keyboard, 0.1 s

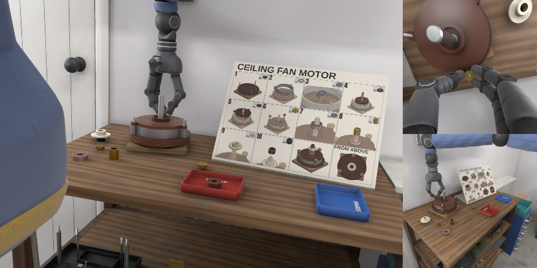R -102 248 1205, 0 100 0, -86 0 50, 11, tips 0 -22 176, 15 12 177, -15 12 178. Base. Camera 350, 2 26 96, 100 -7 0

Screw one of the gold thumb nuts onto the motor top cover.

> e10 x11 index 0 1 1
